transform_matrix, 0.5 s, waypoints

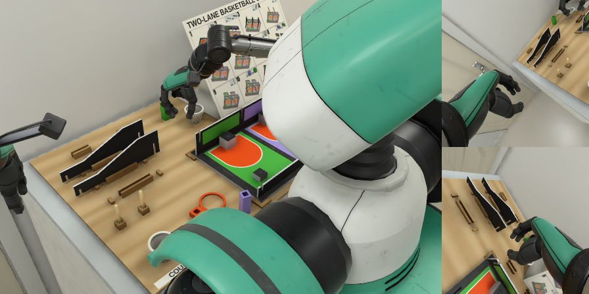R 571 -152 142, 2 -9 -100, 90 44 -2, 26, tips 15 26 125, 24 67 126, 6 67 125, -10 40 66, -22 39 60. L 445 279 243, 0 0 -100, -94 34 0, 24, tips 15 -27 124, 24 -67 125, 6 -66 125, -10 -40 66, -22 -40 59. Base. Camera -110 368 707, 57 -54 -62, -69 -72 0
right matrix: -0.438 0.899 0.024 0.571 0.895 0.438 -0.087 -0.152 -0.089 -0.016 -0.996 0.142; gripper: 0.026; thumb: 0.015 0.026 0.125; index: 0.024 0.067 0.126; middle: 0.006 0.067 0.125; ring: -0.010 0.040 0.066; little: -0.022 0.039 0.060
left matrix: -0.338 -0.941 0.005 0.445 -0.941 0.338 -0.001 0.279 -0.001 -0.005 -1.000 0.243; gripper: 0.024; thumb: 0.015 -0.027 0.124; index: 0.024 -0.067 0.125; middle: 0.006 -0.066 0.125; ring: -0.010 -0.040 0.066; little: -0.022 -0.040 0.059
base: 0.000 0.000 0.000

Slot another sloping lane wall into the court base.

right matrix: -0.043 0.999 0.004 0.614 0.990 0.043 -0.133 -0.025 -0.133 -0.002 -0.991 0.142; ring: -0.010 0.040 0.065; little: -0.021 0.039 0.060
left matrix: -0.339 -0.941 0.005 0.444 -0.941 0.339 -0.002 0.279 0.000 -0.005 -1.000 0.243; gripper: 0.025; index: 0.024 -0.066 0.125; little: -0.021 -0.040 0.059
